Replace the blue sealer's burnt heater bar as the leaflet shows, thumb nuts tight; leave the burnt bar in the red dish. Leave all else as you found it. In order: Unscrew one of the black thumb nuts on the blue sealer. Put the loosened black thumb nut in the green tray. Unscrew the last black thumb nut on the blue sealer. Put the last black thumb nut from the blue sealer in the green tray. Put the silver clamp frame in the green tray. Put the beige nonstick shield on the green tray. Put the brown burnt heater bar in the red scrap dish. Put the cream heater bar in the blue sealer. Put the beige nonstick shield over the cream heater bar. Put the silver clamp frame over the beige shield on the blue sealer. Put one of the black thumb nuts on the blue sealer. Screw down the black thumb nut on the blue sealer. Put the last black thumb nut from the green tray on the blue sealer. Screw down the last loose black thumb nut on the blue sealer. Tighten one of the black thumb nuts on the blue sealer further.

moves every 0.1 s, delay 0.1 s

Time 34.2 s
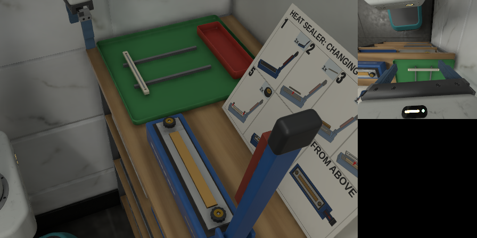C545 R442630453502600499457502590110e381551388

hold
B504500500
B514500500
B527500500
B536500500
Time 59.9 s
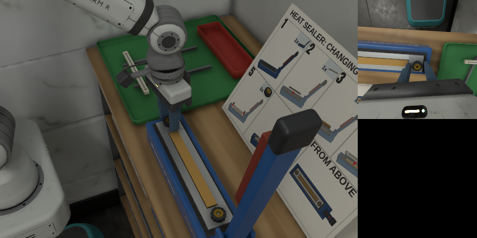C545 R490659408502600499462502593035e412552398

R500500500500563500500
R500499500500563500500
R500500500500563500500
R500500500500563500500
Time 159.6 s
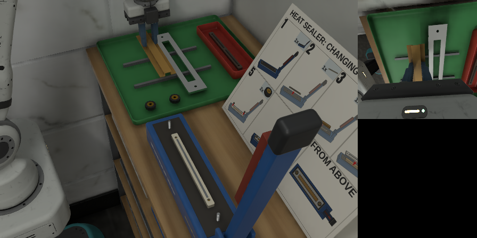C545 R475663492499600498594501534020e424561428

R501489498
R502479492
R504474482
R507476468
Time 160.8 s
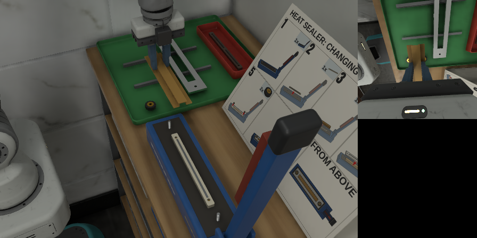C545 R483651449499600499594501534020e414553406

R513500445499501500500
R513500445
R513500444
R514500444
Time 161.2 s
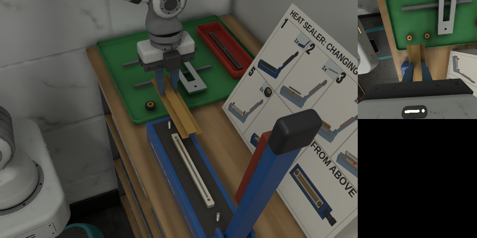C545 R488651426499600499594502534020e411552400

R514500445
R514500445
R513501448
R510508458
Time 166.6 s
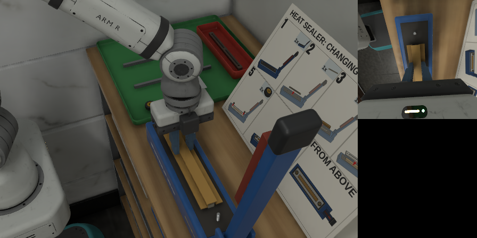C545 R495660392499600498594502534020e418553395

R500504500
R500505500
R500505500
R500504500
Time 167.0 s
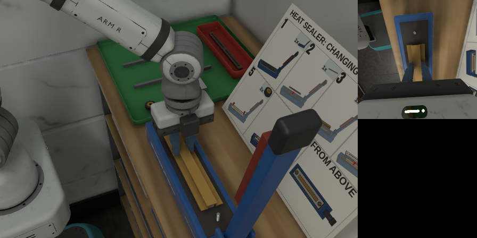C545 R495661392499600498594502534020e419554394

hold
R500501500
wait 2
R500497500
R500493500
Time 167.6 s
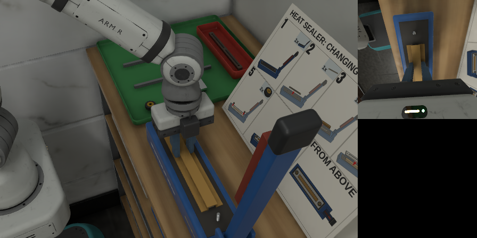C545 R495662392499600498594502534020e419554394

R500492500
R500495500
R500499500
R500502500
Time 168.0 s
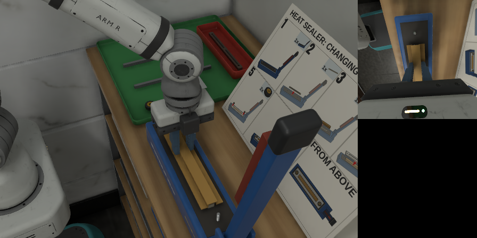C545 R495660392499600498594502534020e418553395

R500504500
R500505500
R500504500
R500504500
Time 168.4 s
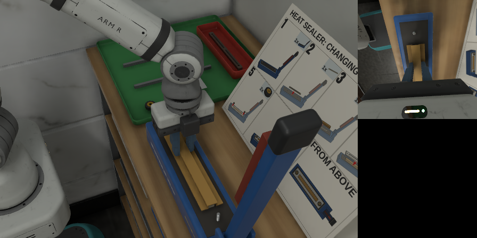C545 R495661392499600498594502534020e419554395

hold
hold
R500497500
R500493500
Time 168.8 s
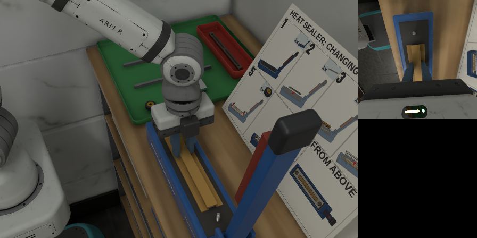C545 R495662392499600498594502534020e419554394

R500492500
R500495500
R500499500
R500502500
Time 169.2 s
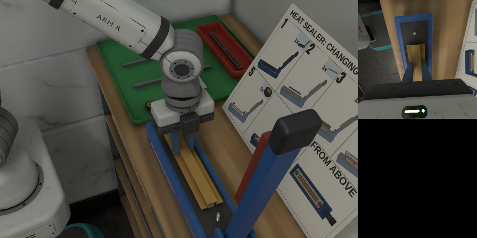C545 R495660392499600498594502534020e418553395

R500504500
R500505500
R500505500
R500504500
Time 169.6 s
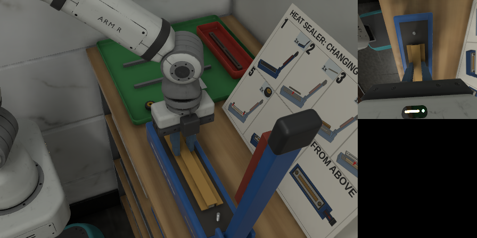C545 R495661392499600498594502534020e419554395

hold
hold
R500497500
R500493500
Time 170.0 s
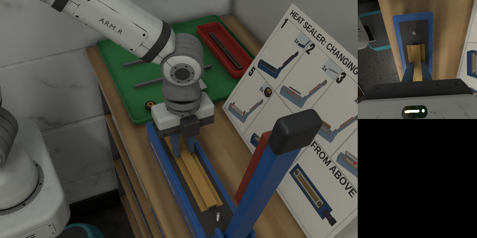C545 R495662392499600498594502534020e419554394

R499492500
R499495500
R500499500
R501502500
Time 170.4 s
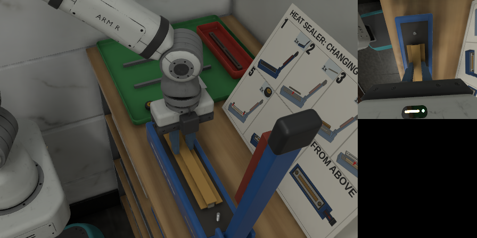C545 R495660392499600498594502534020e418553395

R501504500
R500504500
R500504500
R500504500
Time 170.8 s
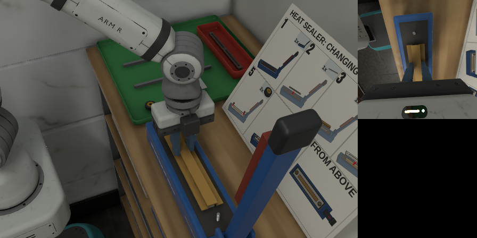C545 R495661392499600498594502534020e419554395

R500503500
hold
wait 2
R500501500500501500540
R500501500500500500540
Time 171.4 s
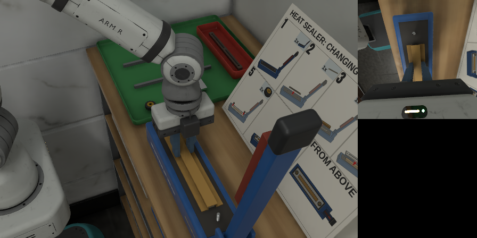C545 R495662392499600498594502534020e419554395

R500501500500500500540
R500500500500500500532
hold
hold
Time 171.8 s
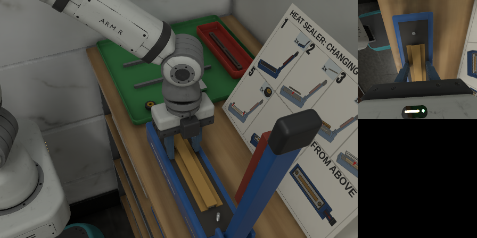C545 R495662392499600498594502533049e419554395

hold
hold
R499497500
R499492500
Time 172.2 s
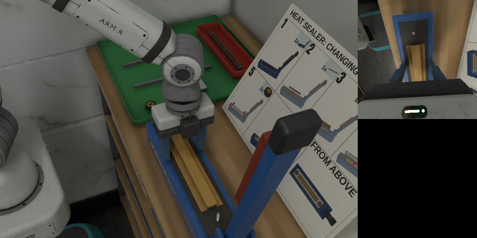C545 R495662392499600498594502533063e419554395

R500484501
R500476503
R500474515
R498481533
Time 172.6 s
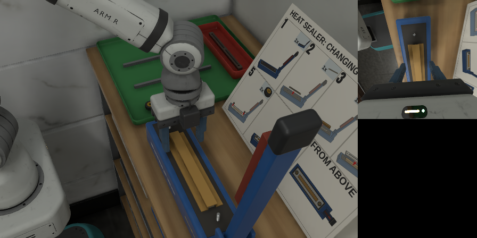C545 R495655393499600498594501533063e416553395

R497490548
R496497554
R496500555
R497501556
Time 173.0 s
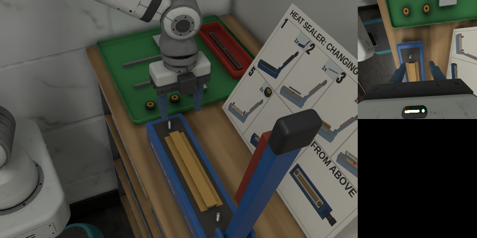C545 R494651413499600498594502533063e414553398

R497501556501499500500
R497500557
R497500557
R498500557
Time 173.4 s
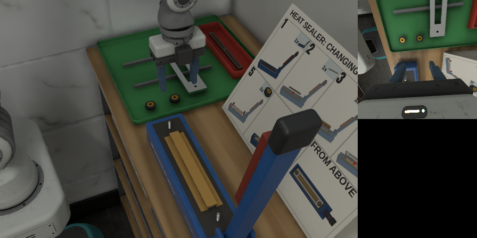C545 R493651436499600498594502534063e417553403

R498500556
R497500556
R496500557
R496500557
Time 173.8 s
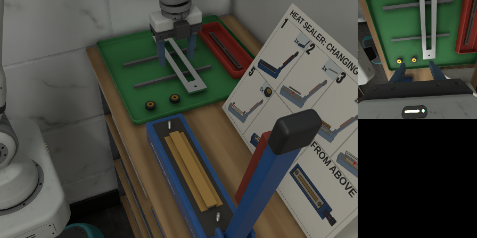C545 R493651459499600498594502534063e423556411

R497501557
R497502556501499500500
R497508552
R498519545
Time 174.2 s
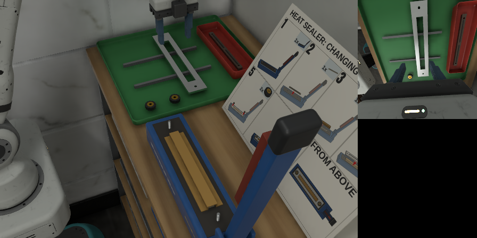C545 R492651482499600498594502535063e428560422

R499529532
R499534518
R499530506
R500521501500500500500
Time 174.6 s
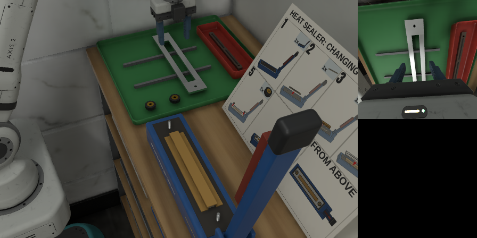C545 R491663494499600498594502535063e434566433

R500512500
hold
hold
hold
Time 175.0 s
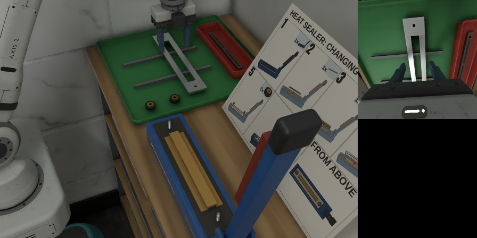C545 R491667494499600498594502535063e436568434

R500504499
R500508499
R500513499
R500514499
R500513499
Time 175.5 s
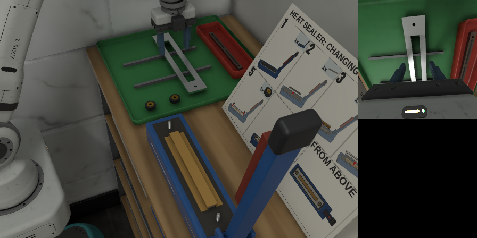C545 R491670494499600498594502535063e436568435

R500510499
R500506500
hold
R500500500
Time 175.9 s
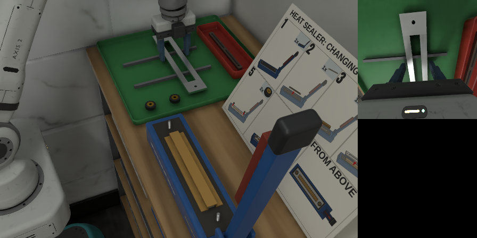C545 R491675493499600498594502535063e438569436

hold
R500500500500500500460
R500500500500500500460
R500500500500500500460
R500500500500500500460
R500500499500500500460
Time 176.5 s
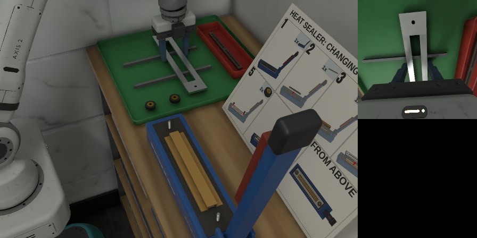C545 R492675493499600498594502535054e438569436

R500500499500500500490
R500499500500500500490
R500495500500500500490
R500489500
R500480500
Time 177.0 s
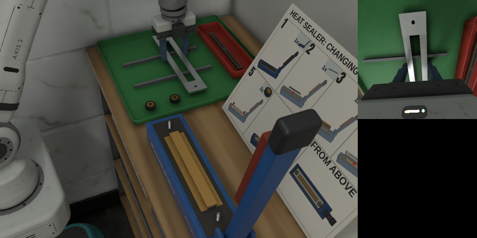C545 R492675493499600498594502535051e437569436

R500474500
R500476500
R500483500
R500491500
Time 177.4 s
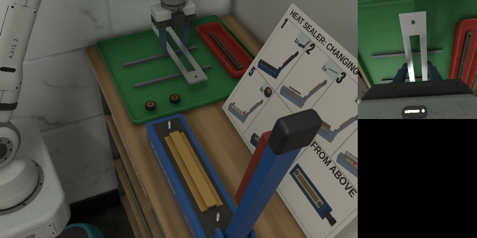C545 R492667493499600498594502535051e435567434

hold
hold
hold
R500494500
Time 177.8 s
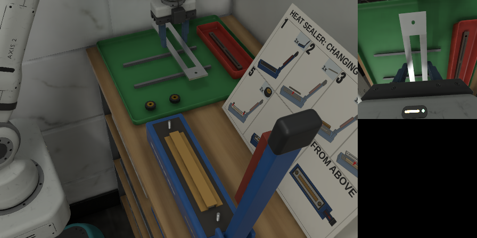C545 R492664493499600498594502535051e434567433

R500487498
R501477493
R501471485
R502472469
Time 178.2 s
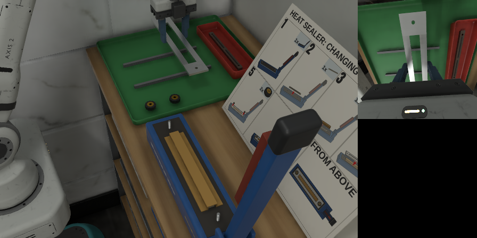C545 R492658492499600498594502535051e433565431

R502480454500501500500
R504489445
R505495442
R504499441
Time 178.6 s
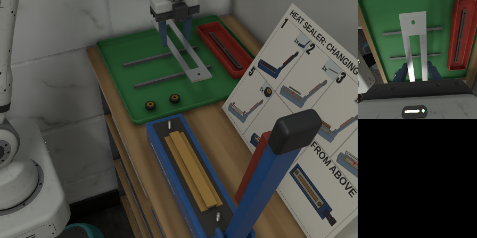C545 R493650473499600499594501534051e427559420

R504500441
R504499442
R505499442
R505500442
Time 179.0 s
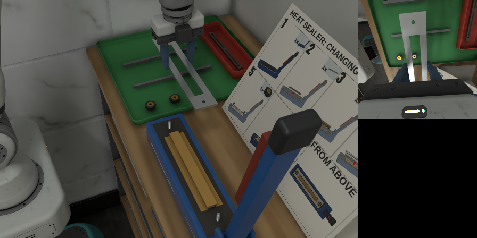C545 R494650449499600499594501534051e422555409

R505500442
R505500442
R504500441
R504500441499501500500
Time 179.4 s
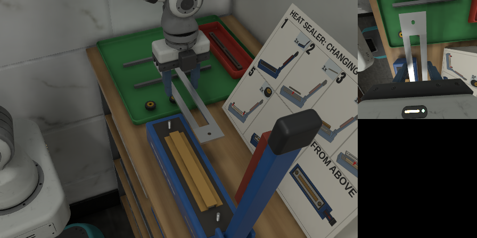C545 R495650425499600499594501534051e417553402

R504500441
R504500442
R504501444
R504504451
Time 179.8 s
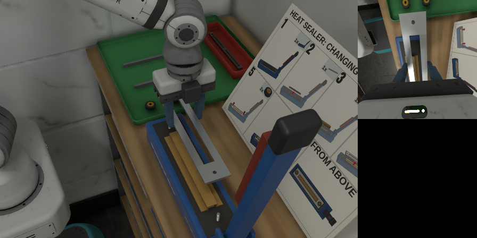C545 R496651401499600499594501533051e415553397

R503509461
R502511477
R501511490
R500507498
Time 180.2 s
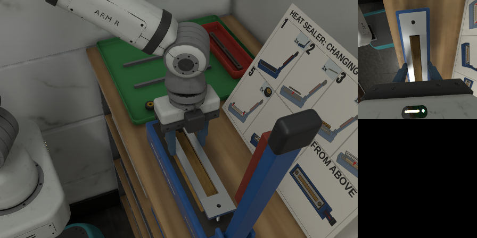C545 R497654388499600499594502533051e417553394

R500503500
hold
hold
R500502500
R500505500
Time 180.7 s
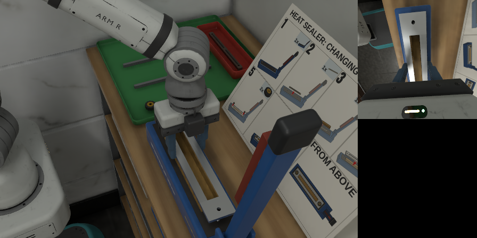C545 R497656388499600499594502533051e418553394

R500506500
R500505500
R500504500
R501504500
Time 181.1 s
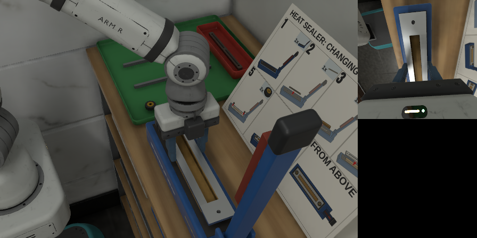C545 R497658388499600499594502533051e419554393

hold
hold
hold
R499501500
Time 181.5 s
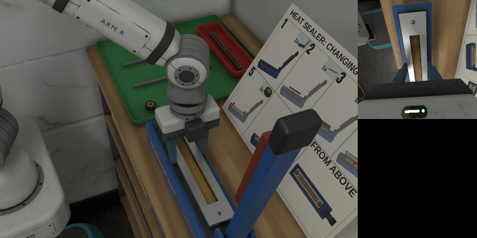C545 R497659388499600499594502533051e420554393

R499504501
R499506501
R500506500
R500505500
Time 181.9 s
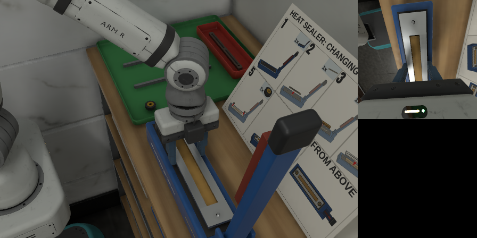C545 R497661388499600499594502533051e420554393

R500504500
R499502500
hold
hold
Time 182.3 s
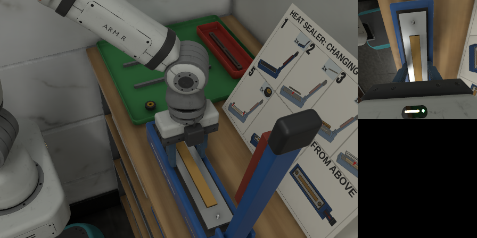C545 R497662388499600498594502533051e421554393

R500500500
R500501500500500500514
R500501500500500500512
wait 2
R500498500
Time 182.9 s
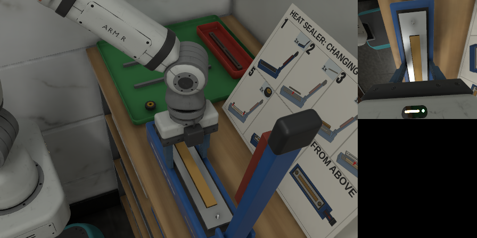C545 R497663388499600498594502533063e421554393

R500495500
R500490500
R500481501500498500500
R499475504500494500500
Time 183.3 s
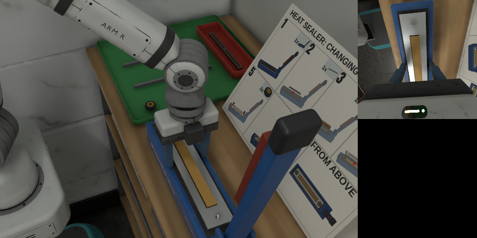C545 R497661388499600498594502533063e420554393

R494476517500480500500
R488483529500465500500
R485491537500456500500
R484497538500452501500
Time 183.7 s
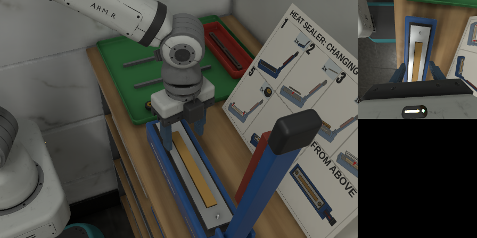C545 R495652393500600498582502557063e414552395

R484500539500451501500
R484501540501451500500
R485500540501451500500
R485500539500451500500
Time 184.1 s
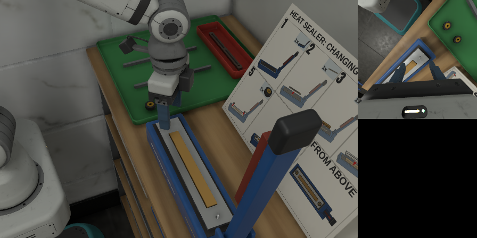C545 R489651408501600498526502596063e409552397

R485501539500451501500
R484501539501451501500
R484501539501451500500
R484504538501452500500
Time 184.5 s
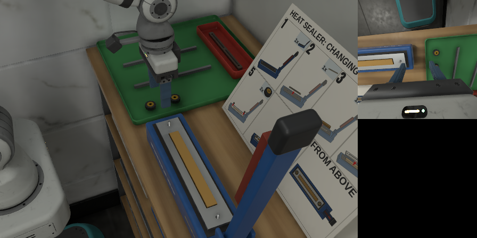C545 R485651424501600498458502591063e407552399

R486515534500457500500
R489527528500465501500
R494533517500479500500
R497532507501491500500
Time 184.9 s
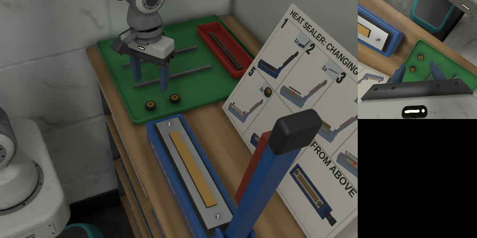C545 R481657438502600499413502550063e409552402

R498524501
R499515500
R500506500500500500500
R500502500
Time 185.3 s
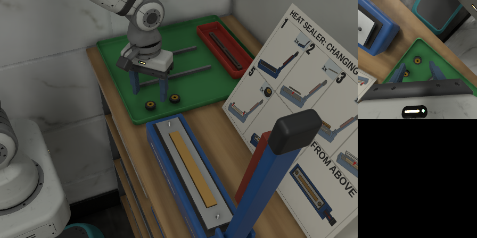C545 R480668440502600500409502542063e414553405

hold
hold
R500504500500500500475
R500509500
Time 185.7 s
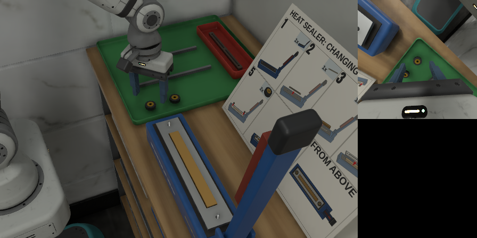C545 R480668440502600500409502542063e415553406

R500514500
R500515501
R499514500
R499511500
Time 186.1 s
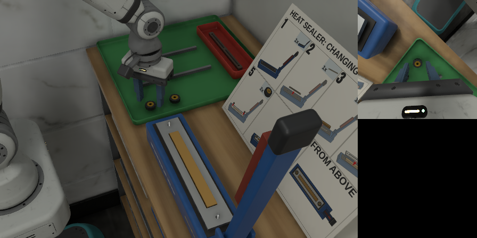C545 R480673440502600500409502542040e418554407

hold
R500502500
hold
hold
R500500500500500500462
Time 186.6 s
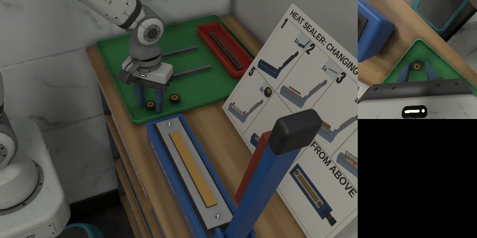C545 R480676440502600500409502542038e420555408

hold
hold
hold
hold
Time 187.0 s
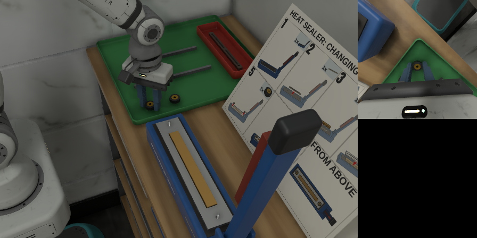C545 R480676440502600500409502542027e420555408

hold
R500499500
R500495500
R500489500
R500480500
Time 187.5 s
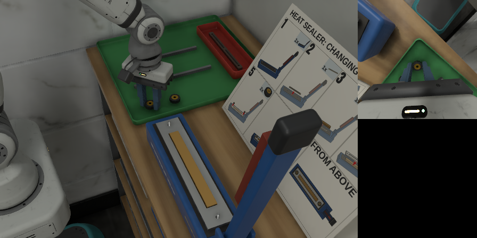C545 R480675440502600500409502542027e419554408

R500474500
R500477499
R501484500
R501493500
